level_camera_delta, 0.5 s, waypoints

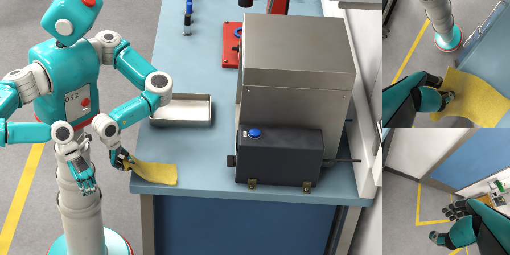R -248 1216 1119, 0 100 0, 67 0 -75, 34, tips 10 9 82, 14 52 83, 3 53 83, -8 53 80, -18 55 72. L -145 1293 1282, 80 59 -4, 59 -81 -4, 0, tips 11 -30 80, 14 -39 83, 3 -37 82, -8 -34 81, -18 -35 72. Camera 2215, 2 67 74, 100 -2 0

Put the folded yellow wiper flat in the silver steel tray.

R500500500500500500501t500500500i500499500m500500500r500499500l500500500 L551419497501499515501t501489495i500511496m500503499r500501500l500501500
